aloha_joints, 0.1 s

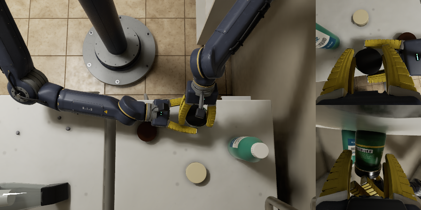R joints 44 18 -63 81 -104 12 -36, 700 110 69, 52 84 -14, -85 53 0, 84. L joints 80 35 -95 98 -141 58 -152, 713 95 102, 52 -33 -79, -53 -85 0, 72. Camera 702 -39 934, -11 6 -99, 47 88 0
[1.390, 0.608, -1.661, 1.715, -2.467, 1.019, -2.647, 0.65, 0.766, 0.315, -1.107, 1.421, -1.812, 0.205, -0.635, 0.76]

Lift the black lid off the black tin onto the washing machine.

[1.387, 0.608, -1.661, 1.714, -2.471, 1.017, -2.644, 0.56, 0.766, 0.315, -1.107, 1.421, -1.812, 0.205, -0.636, 0.40]
